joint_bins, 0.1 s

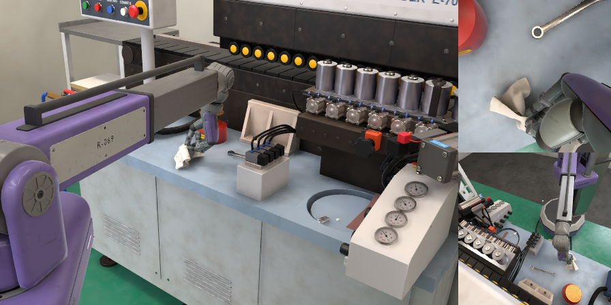R joints -62 85 312 15 -89 76, 337 737 93, -77 20 -61, 59 -16 -79, 0, tips 16 45 119, 23 57 122, 6 54 121, -8 29 64, -17 31 56. Torso joints 491. Camera 297 -590 669, 11 90 -41, 99 -11 2

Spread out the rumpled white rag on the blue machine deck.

128 128 128 127 128 128 0 128 128 128 128 128 128 128 128 128 128 128 128 128 128 128 128
